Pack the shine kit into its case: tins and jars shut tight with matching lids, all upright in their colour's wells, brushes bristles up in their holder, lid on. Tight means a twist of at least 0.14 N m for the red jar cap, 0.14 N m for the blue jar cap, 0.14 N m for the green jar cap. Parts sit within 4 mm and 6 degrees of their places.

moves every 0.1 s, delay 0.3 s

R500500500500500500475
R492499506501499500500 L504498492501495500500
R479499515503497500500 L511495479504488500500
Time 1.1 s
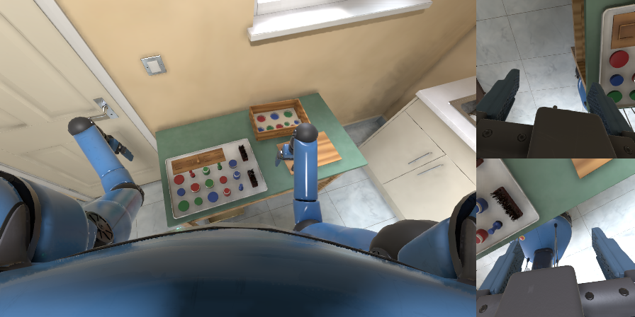C562 R553685341500600500600500497094e552650264 L362689350500600500600500497094e412637289

R463498523505495500500 L516492463506480501500
R451497527507494500500 L519490448508473501500
R444496529507494501500 L515488444509469502500
R442496530507494501500 L505487449509467504500
R443498530508493501500 L491487458509466505500
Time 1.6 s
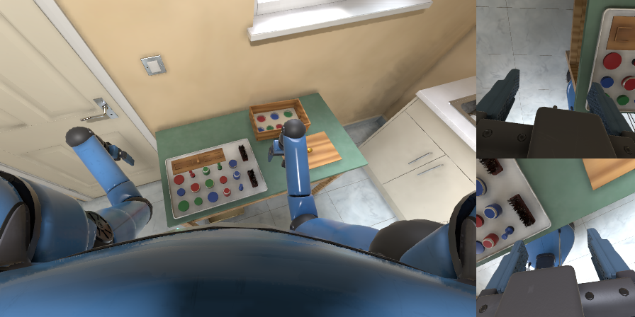C563 R541685348500600505600499502076e550649268 L367686338498600507598501520094e419643279

R443500528507493502500 L478488466508466506500
R441500525507494502500 L477490474506472505500
R440500523507494501500 L484493482503481504500
R442499521507494502500 L491496490501490503500
R447498518506494502500 L496498496500496501500
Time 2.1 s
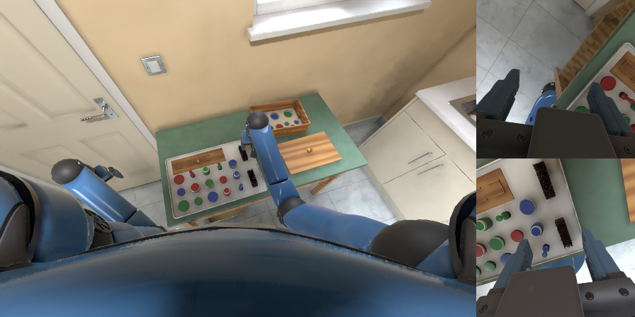C562 R510684364498598518599500514069e540645280 L363679315481597518568500573094e433651259

R459498513505496502500
R473498508504497501500
R486499504
hold
R500500499500500501500
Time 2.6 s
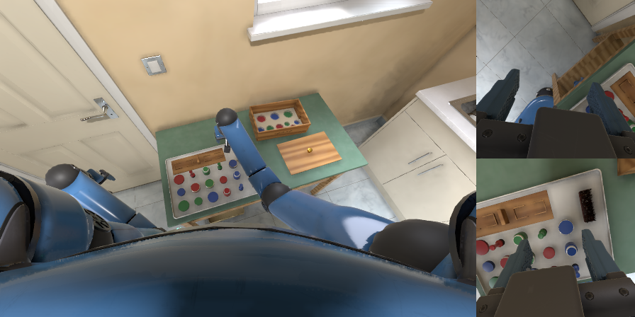C562 R483684374494596528597500523069e528638289 L360678311476596517557500582094e435651258

hold
hold
B500499503
B501496511
B503491521
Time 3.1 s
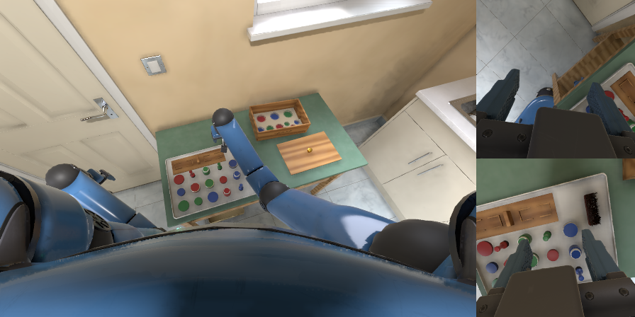C562 R480683374493596529597500525069e526637290 L360677311476596517557500582094e435651258

B504486531
B505482541
B506479549
B507476557
L501500500 B508473564
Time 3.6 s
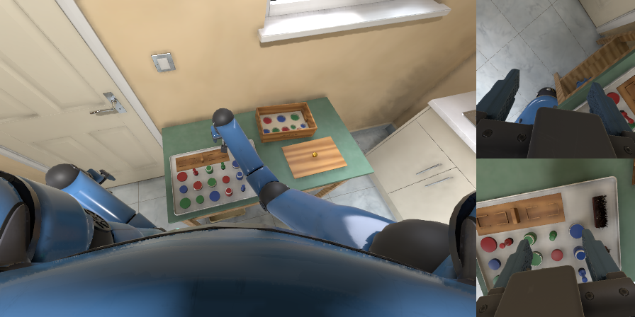C562 R480683374493596529597500525069e526637289 L360678311476596517557500582094e435651259

B509471570
B510469574
B510468576
B510467577
B510468577
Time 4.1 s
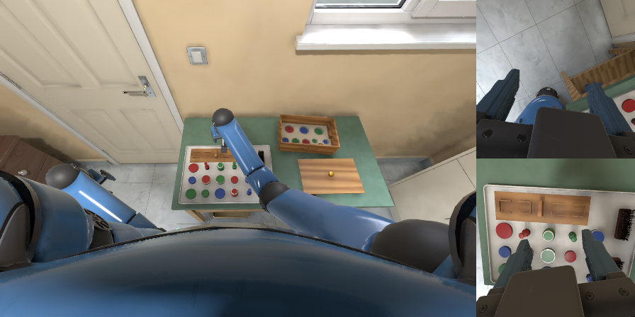C562 R480683374493596529597500525069e526637289 L360678311476596517557500582094e434651259

B510468576
B510470573
B509472567
B508474561
B507477555
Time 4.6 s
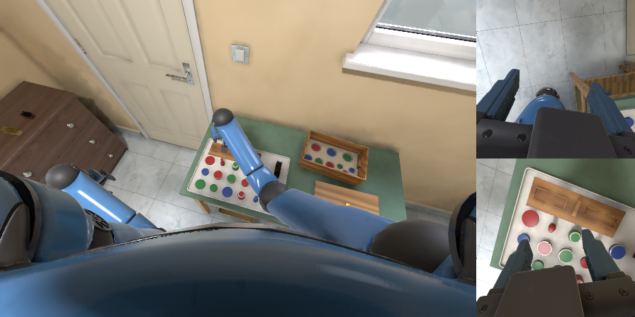C562 R480683374493596529597500525069e525637289 L360678311476596517557500582094e434651259

B506481547
B504484537
R499500500 B503488527
B502493517
hold
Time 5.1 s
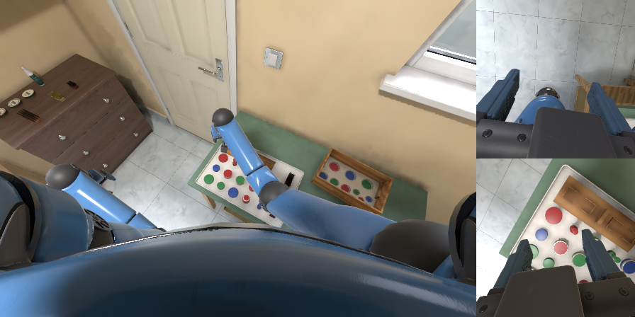C562 R480683374493596529597500525069e525637289 L360677311476596517557500582094e434651258

hold
hold
hold
hold
hold
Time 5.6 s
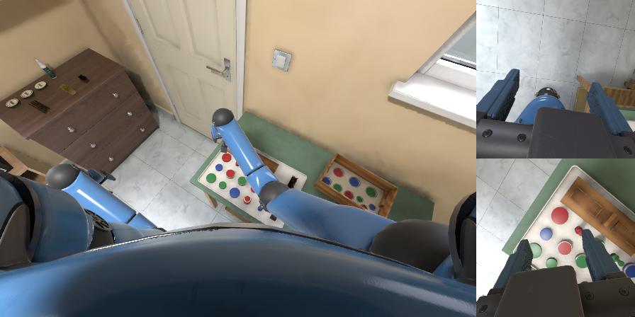C562 R480684374493596529597500525069e526637290 L360678311476596517557500582094e435651258

R501501500 L501501500
R500505500e500506500 L500505500e500506500
R500511500e500512500 L500511500e500512500
R499517500e500517500 L499517500e500517500
R500521500e500519500 L500522500e501519500
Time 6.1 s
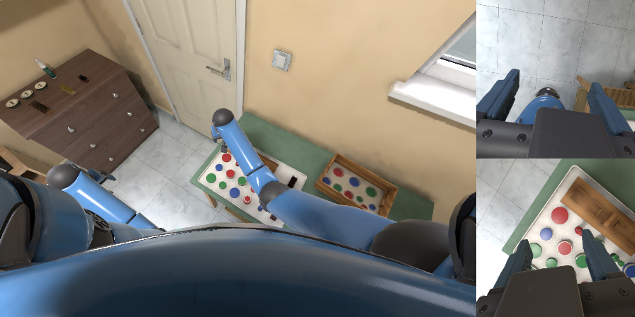C562 R480684374493596529597500525069e525637290 L360678311476596517557500582094e435651258

R500524500e500521499 L500524500e501520499
R500523500e500520500 L500523500e501520499
R500521500e500520500 L501521499e501520500
R500520500e500520500 L501520499e500520500
R500520499e500520500 L500520500e500520500
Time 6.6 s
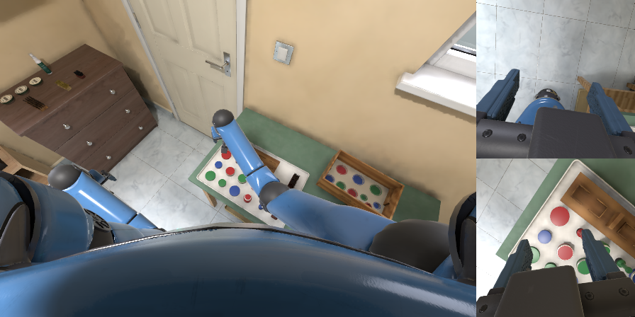C562 R480685374493596529597500525069e526636290 L360679311476596517557500582094e435650257

R500518499e500520500 L500518500e499520500
R500518500e500520500 L500518500e499520500
R500519500e500520500 L500519500e500520500
R500520500e500520500 L500520500e500520500
R500520500e500520500 L500520500e500520500
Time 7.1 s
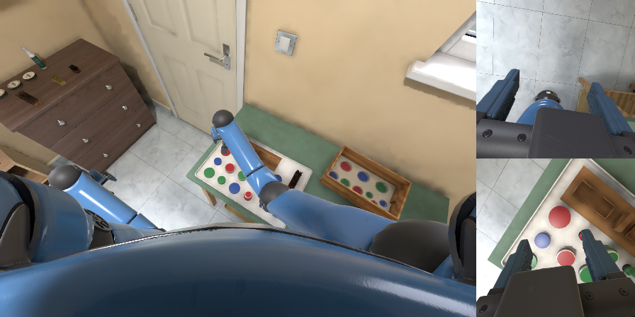C562 R480685374493596529597500525069e526636290 L360679311476596517557500582094e436650257

R500520500e500520500 L500520500e500520500
R500519500e500520500 L500519500e500520500
R501519500e500520500 L500519499e500520500
R501518500e500520500 L500519499e500520500
R500517499e500520500 L500517500e499520501
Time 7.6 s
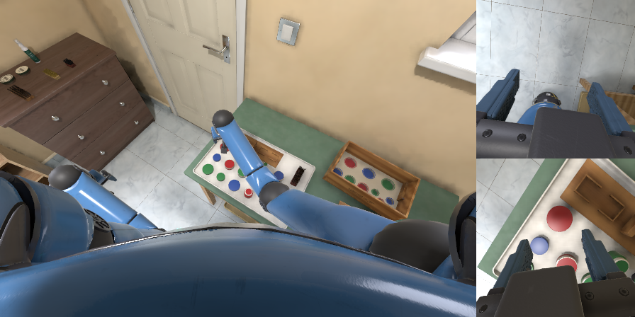C562 R480685374493596529597500525069e526636290 L360680311476596517557500582094e435650257

R500513500e500520500 L500513500e498520502
R500507500e500512501 L500507500e499512501
hold
hold
hold
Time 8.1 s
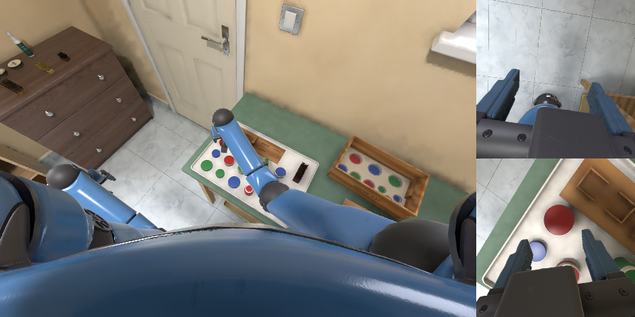C562 R480683374493595529597500525069e526636290 L360678311476596517557500582094e435650258

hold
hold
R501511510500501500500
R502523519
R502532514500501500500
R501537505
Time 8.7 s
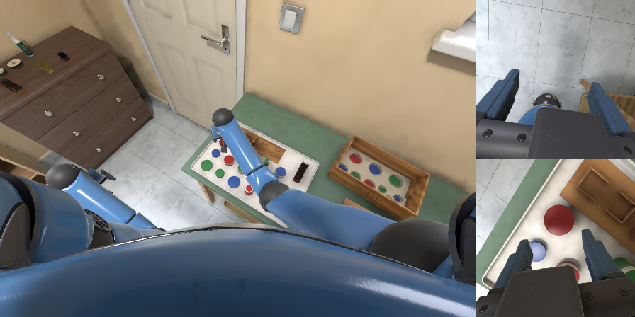C562 R480683374493596529597500525069e526637290 L360678311476596517557500582094e435651258

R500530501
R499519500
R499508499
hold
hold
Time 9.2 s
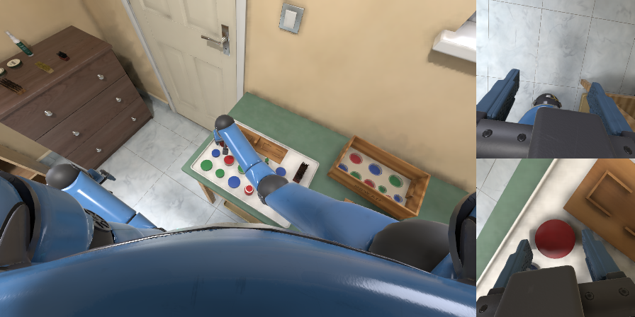C563 R481700380493596528597500523069e524634294 L360678311476596517557500582094e435651257

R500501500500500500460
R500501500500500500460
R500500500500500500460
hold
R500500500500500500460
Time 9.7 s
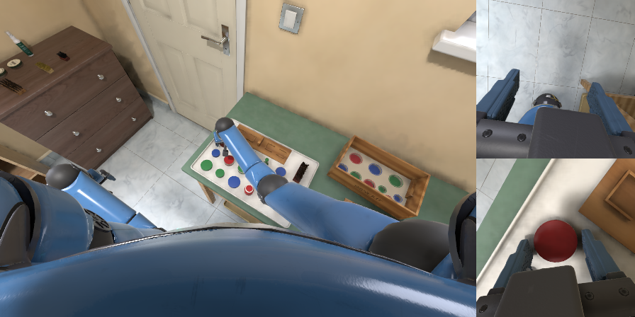C562 R480702380493596529597500523069e524634294 L360678311476596517557500582094e435651258

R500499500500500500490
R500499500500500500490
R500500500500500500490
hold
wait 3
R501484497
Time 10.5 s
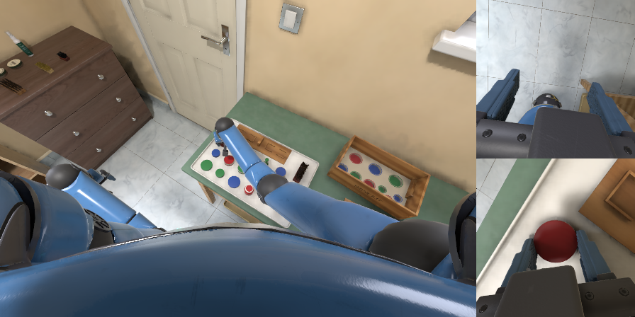C562 R480702380493596529597500523056e524634295 L360678311476596517557500582094e435651258

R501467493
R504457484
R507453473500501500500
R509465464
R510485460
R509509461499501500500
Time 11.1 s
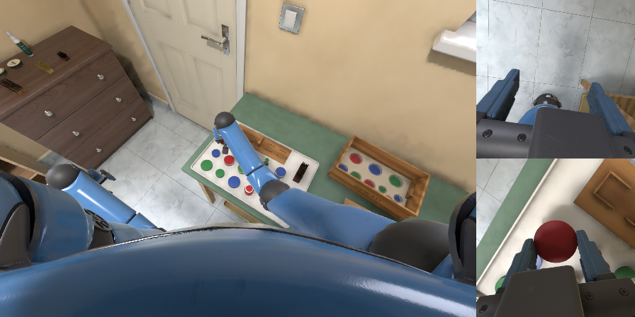C563 R482687375493595529597500523056e526637290 L360678311476596517557500582094e435651257

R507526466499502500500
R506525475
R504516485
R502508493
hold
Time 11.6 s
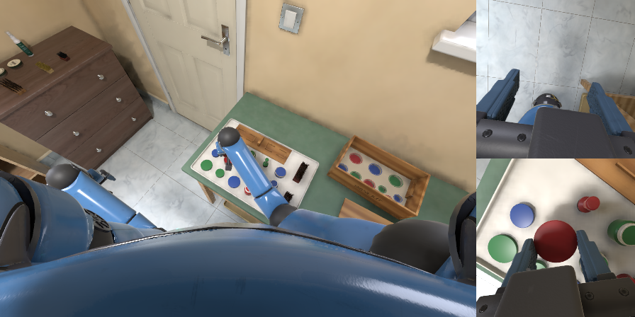C562 R486688355494596529598500521056e533646274 L360678311476596517557500582094e435651258

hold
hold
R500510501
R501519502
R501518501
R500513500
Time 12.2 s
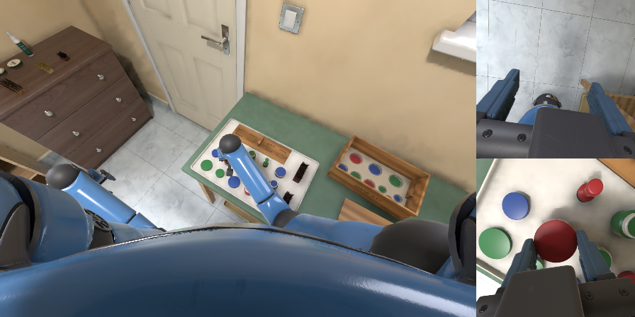C562 R487691352493596529598500521056e536647270 L360678311476596517557500582094e435651258

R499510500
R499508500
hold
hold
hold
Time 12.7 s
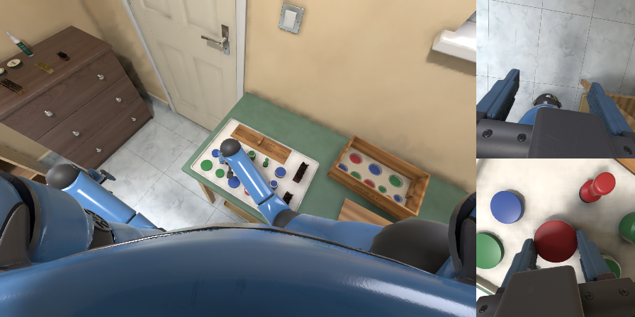C562 R487699353494596529598500521056e536647270 L360678311476596517557500582094e435651258

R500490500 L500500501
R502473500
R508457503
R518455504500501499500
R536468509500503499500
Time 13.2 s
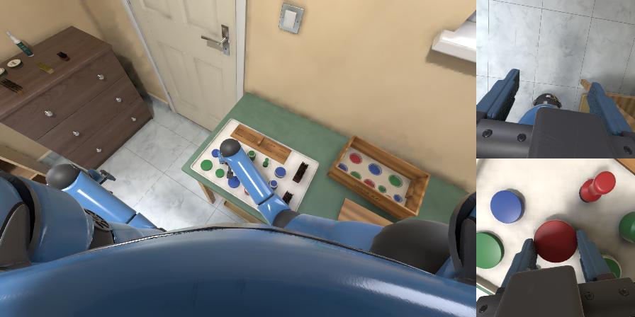C562 R487697353494596529598500521056e536647270 L360678311476596517557500582094e435651258

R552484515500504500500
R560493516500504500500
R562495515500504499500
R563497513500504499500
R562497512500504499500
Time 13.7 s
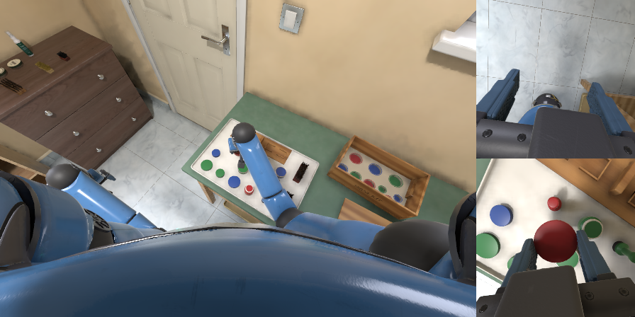C562 R502679357494596529598501517056e540647272 L360678311476596517557500582094e435651258

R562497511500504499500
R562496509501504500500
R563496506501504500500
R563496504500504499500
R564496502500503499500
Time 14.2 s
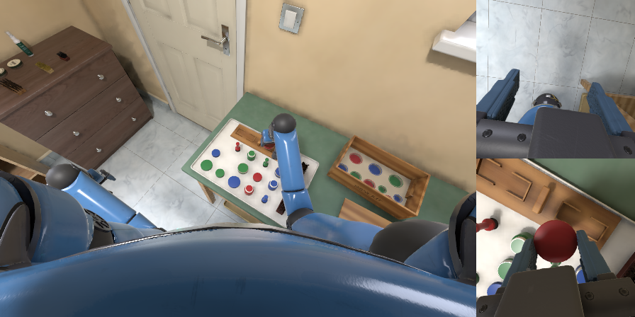C562 R536678364497596529599500510056e548648273 L360678311476596517557500582094e435651258

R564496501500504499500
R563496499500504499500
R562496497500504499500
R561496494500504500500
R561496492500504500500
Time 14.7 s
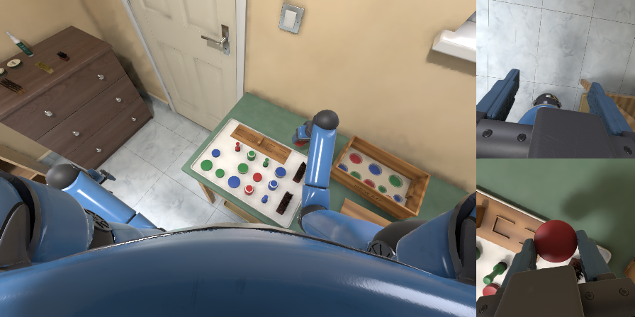C562 R572676366499595530600500503056e557647275 L360678311476596517557500582094e435651258

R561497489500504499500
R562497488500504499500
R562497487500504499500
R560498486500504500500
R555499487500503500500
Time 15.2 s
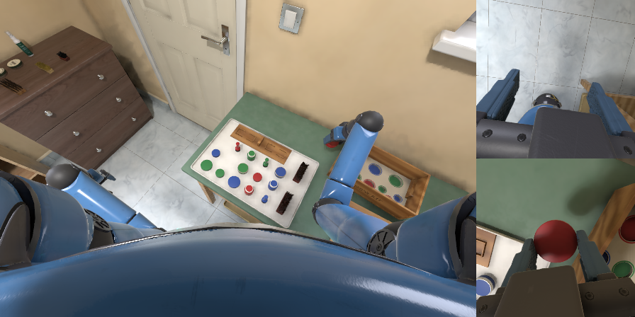C562 R606674362501595530600500496056e569644279 L360678311476596517557500582094e435651258

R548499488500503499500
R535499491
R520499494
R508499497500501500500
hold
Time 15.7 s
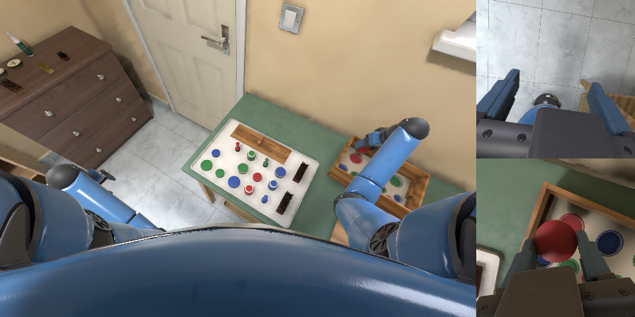C562 R638673355503595530599501490056e583639282 L360678311476596517557500582094e435651258

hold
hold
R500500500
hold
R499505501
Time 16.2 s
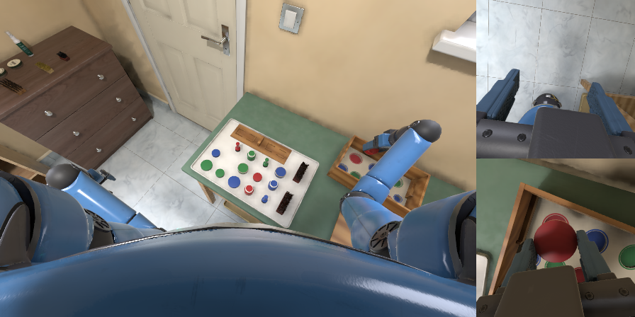C562 R643673354503595530599500488056e586637282 L360678311476596517557500582094e435651258

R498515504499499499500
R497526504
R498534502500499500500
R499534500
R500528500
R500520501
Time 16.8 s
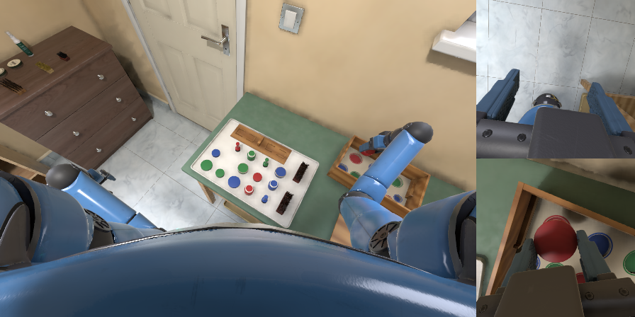C562 R642680355503596529599500489056e585638282 L360678311476596517557500582094e435651258

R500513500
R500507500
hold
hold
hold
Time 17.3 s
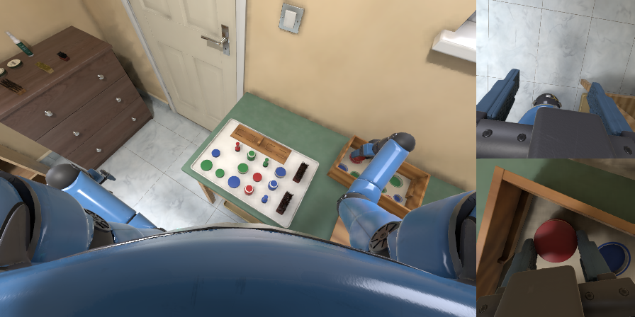C562 R642694355503596529599500490056e584639281 L360678311476596517557500582094e435651258

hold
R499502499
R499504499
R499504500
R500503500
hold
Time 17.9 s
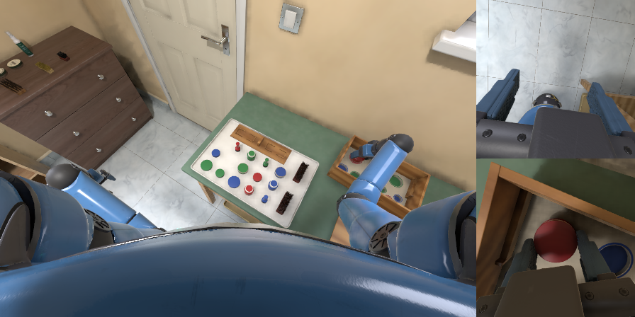C562 R642695355503596529599500490056e584639281 L360678311476596517557500582094e435651258

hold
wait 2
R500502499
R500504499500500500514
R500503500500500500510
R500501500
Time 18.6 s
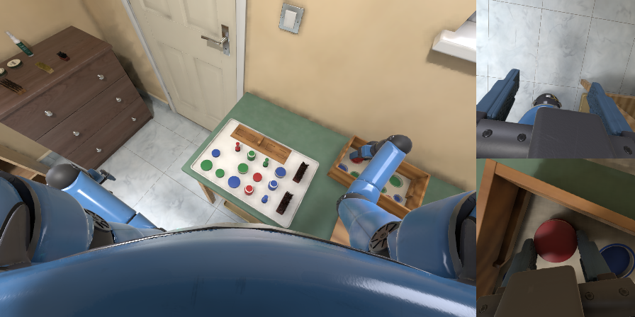C562 R642696355503596529599500490056e584639281 L360678311476596517557500582094e435651258

hold
hold
hold
R500497500
R500485500
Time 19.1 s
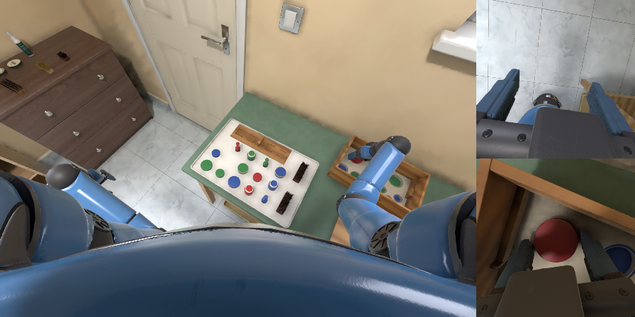C562 R642698355503596529599500490066e584639281 L360678311476596517557500582094e435651258

R499471500
R494459502
R486456505500500500503
R469469510500499500500
R453486515500498500500
R445496517
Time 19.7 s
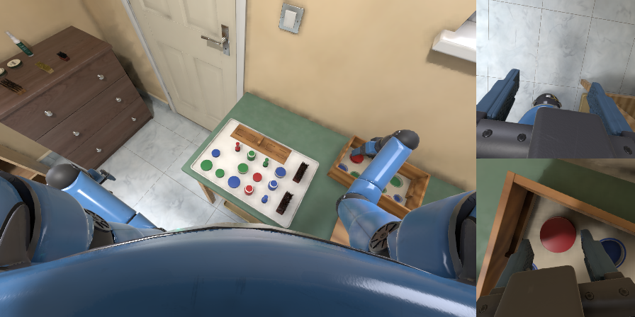C562 R641686355503596529599500490066e584639281 L360678311476596517557500582094e435651258

R442500516500498501500
R440501513
R441501511500498500500
R440501510
R439502509500499501500
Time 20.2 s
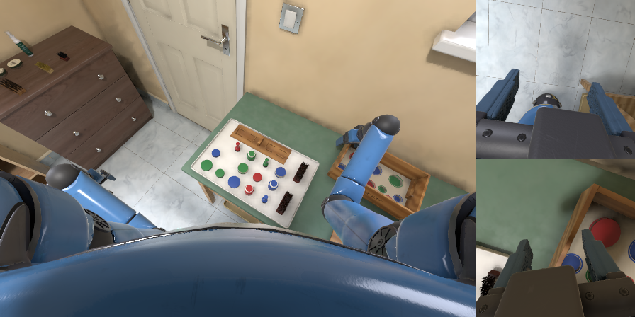C562 R616677363503595530600499492069e573643281 L360678311476596517557500582094e435651258

R439504508500498501500
R441504506
R441502503500498501500
R441501500
R440501497500498500500
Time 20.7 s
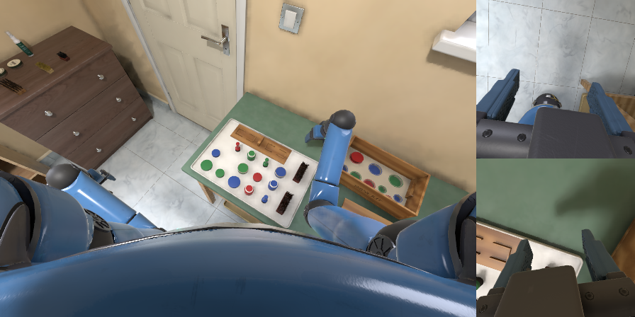C562 R583679368502596529600499495069e560646278 L360678311476596517557500582094e435651258

R440503495
R440502495500498501500
R439501494
R440502493500499501500
R441503493500498501500
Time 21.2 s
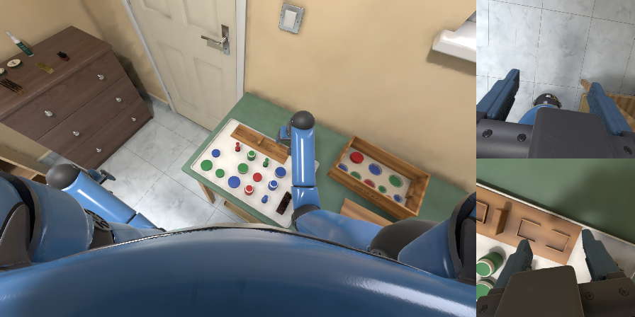C562 R549680368502596529600499498069e551648274 L360678311476596517557500582094e435651258

R441503491
R441503490500498500500
R442504489500498500500
R443504488500498501500
R444505486
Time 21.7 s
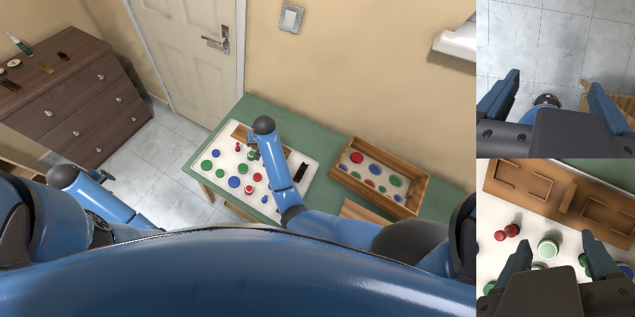C562 R516681364500596529600500500069e542647274 L360678311476596517557500582094e435651258

R446507485500498501500
R447513483
R448520481500499500500
R454522481500498500500
R462520484
